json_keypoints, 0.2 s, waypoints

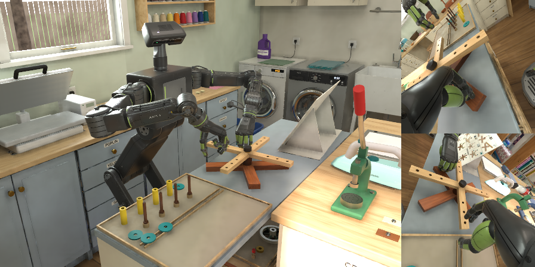R 463 -244 144, 0 0 -100, 48 88 0, 44, tips 15 17 124, 23 77 126, 7 76 125, -10 40 66, -21 39 59. L 411 69 32, 0 0 -100, -18 98 0, 0, tips 15 -58 117, 20 -41 121, 6 -43 121, -12 -50 121, -28 -53 110. Base. Camera 1088 -1209 663, -54 76 -36, 82 57 -2
{"right": {"points": [463.6, -244.2, 263.5, 448.0, -272.6, 143.6, 478.8, -216.2, 143.5], "thumb": [14.6, 17.0, 124.4], "index": [23.3, 76.7, 125.9], "middle": [6.7, 75.8, 125.4], "ring": [-9.9, 40.1, 65.8], "little": [-21.0, 38.9, 59.1]}, "left": {"points": [410.8, 69.5, 152.3, 409.4, 79.0, 32.3, 412.9, 59.3, 32.3], "thumb": [14.5, -58.5, 117.1], "index": [20.2, -40.7, 121.2], "middle": [5.6, -43.3, 120.5], "ring": [-12.3, -50.4, 121.5], "little": [-27.8, -52.8, 109.6]}, "base": [0.0, 0.0, 0.000]}

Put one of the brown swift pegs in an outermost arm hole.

{"right": {"points": [459.9, -265.4, 264.3, 441.3, -291.6, 144.4, 478.0, -239.3, 144.2], "thumb": [14.3, 17.4, 124.5], "index": [23.4, 77.2, 125.9], "middle": [6.7, 75.7, 125.5], "ring": [-9.9, 40.1, 65.9], "little": [-21.4, 38.8, 58.6]}, "left": {"points": [411.0, 71.0, 146.6, 409.3, 80.8, 26.6, 412.8, 61.1, 26.6], "thumb": [20.9, -79.8, 101.7], "index": [18.2, -28.0, 113.8], "middle": [5.4, -39.5, 118.4], "ring": [-12.4, -51.7, 121.8], "little": [-27.7, -53.6, 109.6]}}
